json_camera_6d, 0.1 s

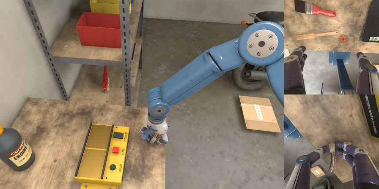R 47 178 836, -1 66 75, -84 -42 35, 21, tips 0 -19 146, 12 20 147, -12 19 147. L -56 529 254, -2 66 75, 9 -75 66, 126, tips 0 75 145, 12 -74 147, -12 -74 147. Camera 761, 2 -66 -75
{"right": {"position": [0.047, 0.178, 0.836], "rotation": [-0.549, 0.622, -0.558, -0.836, -0.420, 0.355], "gripper": 0.021, "thumb": [0.000, -0.019, 0.146], "index": [0.012, 0.020, 0.147], "middle": [-0.012, 0.019, 0.147]}, "left": {"position": [-0.056, 0.529, 0.254], "rotation": [-0.996, -0.081, 0.045, 0.091, -0.747, 0.658], "gripper": 0.126, "thumb": [0.000, 0.075, 0.145], "index": [0.012, -0.074, 0.147], "middle": [-0.012, -0.074, 0.147]}}

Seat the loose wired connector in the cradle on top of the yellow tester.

{"right": {"position": [0.047, 0.180, 0.837], "rotation": [-0.549, 0.623, -0.557, -0.836, -0.418, 0.356], "gripper": 0.000, "thumb": [0.000, -0.013, 0.146], "index": [0.012, 0.015, 0.147], "middle": [-0.012, 0.014, 0.147]}, "left": {"position": [-0.056, 0.529, 0.254], "rotation": [-0.996, -0.082, 0.044, 0.091, -0.747, 0.659], "gripper": 0.126, "thumb": [0.000, 0.075, 0.145], "index": [0.012, -0.074, 0.147], "middle": [-0.012, -0.074, 0.147]}}
